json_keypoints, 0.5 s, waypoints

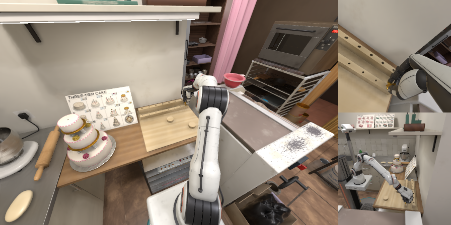R 750 -313 994, 0 0 -100, 100 0 0, 3, tips 21 50 177, 34 75 179, 9 75 179, -14 57 94, -30 56 85. Base. Camera 21 125 1599, 70 -26 -66, -35 -94 0
{"arm": {"points": [749.6, -313.7, 1113.6, 738.0, -313.2, 993.6, 761.2, -313.2, 993.6], "thumb": [21.5, 50.5, 177.4], "index": [34.1, 75.0, 178.9], "middle": [9.0, 75.1, 178.9], "ring": [-13.7, 57.0, 94.1], "little": [-30.5, 55.6, 84.8]}, "base": [0.0, 0.0, 0.000]}

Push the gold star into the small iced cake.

{"arm": {"points": [749.5, -313.7, 1113.0, 739.5, -313.2, 993.0, 759.5, -313.2, 993.0], "thumb": [22.5, 59.5, 174.4], "index": [33.1, 71.1, 176.9], "middle": [8.1, 70.3, 176.7], "ring": [-13.6, 56.9, 86.7], "little": [-28.9, 56.7, 77.5]}, "base": [0.0, -0.1, 0.000]}
